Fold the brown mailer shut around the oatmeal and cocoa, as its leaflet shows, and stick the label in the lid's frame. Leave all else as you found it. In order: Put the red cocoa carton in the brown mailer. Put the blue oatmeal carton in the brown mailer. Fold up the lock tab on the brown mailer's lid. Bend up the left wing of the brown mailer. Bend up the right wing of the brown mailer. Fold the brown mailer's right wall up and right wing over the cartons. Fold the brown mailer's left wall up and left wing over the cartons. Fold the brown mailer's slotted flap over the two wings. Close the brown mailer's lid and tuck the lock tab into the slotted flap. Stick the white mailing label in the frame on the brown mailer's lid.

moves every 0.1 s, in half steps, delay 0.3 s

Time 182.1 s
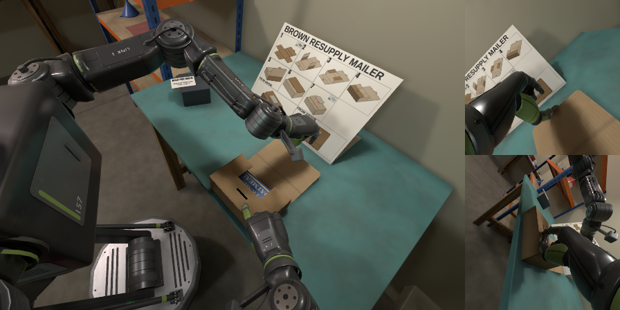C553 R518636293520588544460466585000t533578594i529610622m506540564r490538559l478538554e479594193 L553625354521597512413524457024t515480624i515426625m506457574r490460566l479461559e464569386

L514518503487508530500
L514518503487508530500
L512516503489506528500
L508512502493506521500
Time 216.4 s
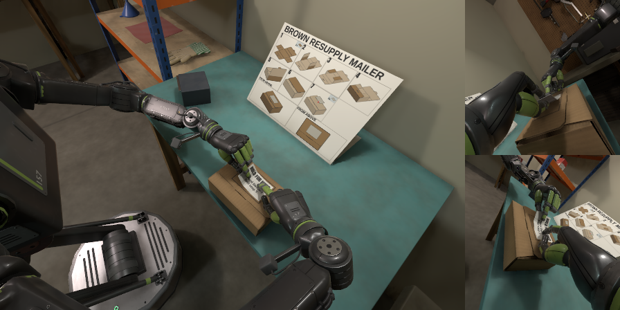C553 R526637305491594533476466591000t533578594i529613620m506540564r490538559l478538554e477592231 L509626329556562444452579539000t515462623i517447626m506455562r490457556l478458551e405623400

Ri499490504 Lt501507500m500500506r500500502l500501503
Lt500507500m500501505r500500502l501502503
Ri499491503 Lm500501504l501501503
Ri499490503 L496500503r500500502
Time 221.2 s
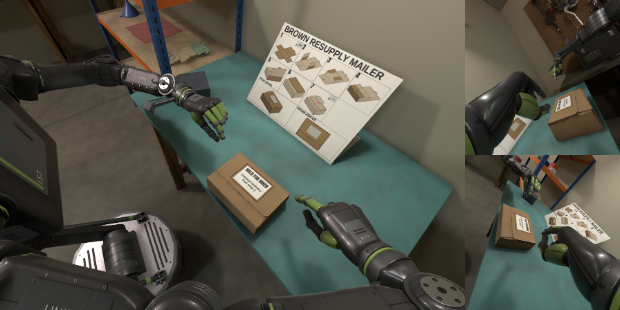C553 R543615286492595531476468592000t533578594i529610621m506540564r490538559l478538554e483579248 L490612350556562444452579538006t515469624i515439626m507457574r490460566l479461559e387613422

L484488510t500514500i500485500
L470480519t499526500i499474500
L458472526t500534500i500466500
L454468529t500530499i500470498
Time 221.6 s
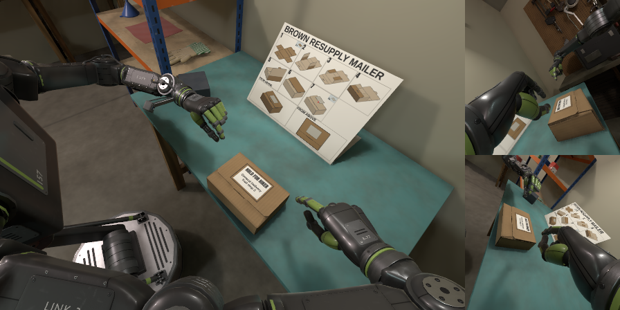C553 R543616286492595530476469592000t533578594i529610621m506540564r490538559l478538554e483579248 L489611351556562444452579539008t515470624i515437626m507456574r490460566l479461559e385612424

L456470525503500499500t500520498
L466476519
L478484513
R497498501
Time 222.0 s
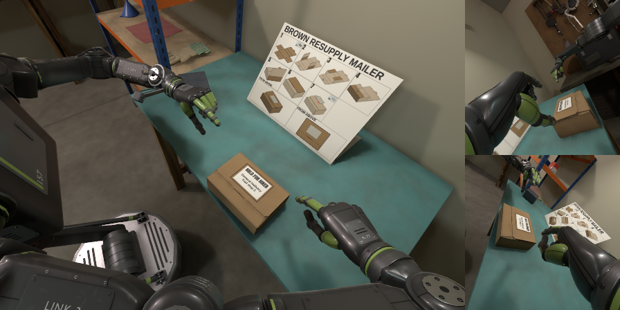C553 R543615287492595530476469592000t533578594i529610621m506540564r490538559l478538554e483579248 L480606356556562445452579539065t515507624i515398625m507456574r490460566l479461559e377607429

hold
hold
hold
hold
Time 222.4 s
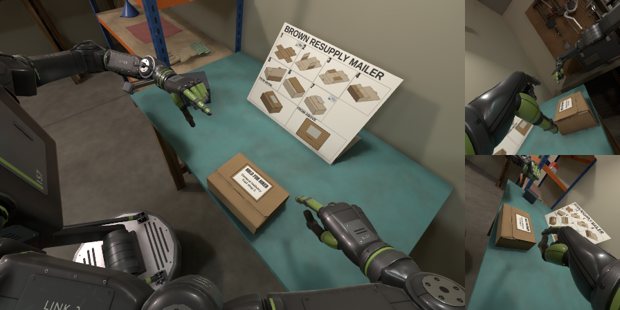C553 R543615287492595530476469592000t533578594i529610621m506540564r490538559l478538554e483579249 L477603359556562445452578539071t515512623i515396624m507456574r490460566l479461559e374606431

hold
hold
hold
hold
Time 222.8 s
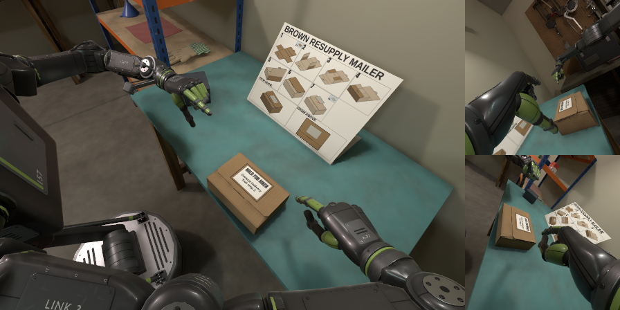C553 R543615286492595530476469592000t533578594i529610621m506540564r490538559l478538554e483579249 L477603358556562445452578539071t515512623i515396624m507456574r490460566l479461559e374606431

hold
hold
hold
hold
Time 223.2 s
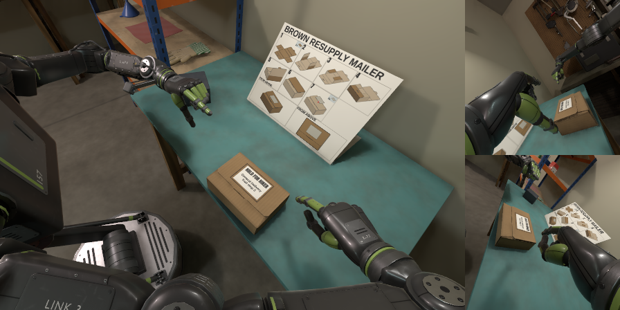C553 R543615286492595530476469592000t533578594i529610621m506540564r490538559l478538554e483579249 L477603358556562445452578539071t515512623i515396624m507456574r490460566l479461559e374606431

done
